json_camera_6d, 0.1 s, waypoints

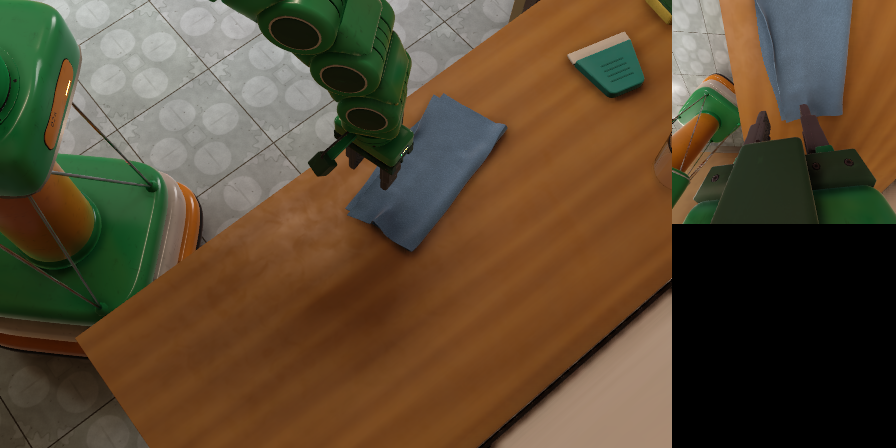R 52 -79 1112, 3 38 93, 79 55 -26, 44. Camera 1073, -4 -38 -92
{"arm": {"position": [0.052, -0.079, 1.112], "rotation": [0.609, -0.742, 0.281, 0.792, 0.554, -0.256], "gripper": 0.044}}

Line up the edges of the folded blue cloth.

{"arm": {"position": [0.044, -0.121, 1.072], "rotation": [0.602, -0.746, 0.286, 0.798, 0.547, -0.252], "gripper": 0.083}}
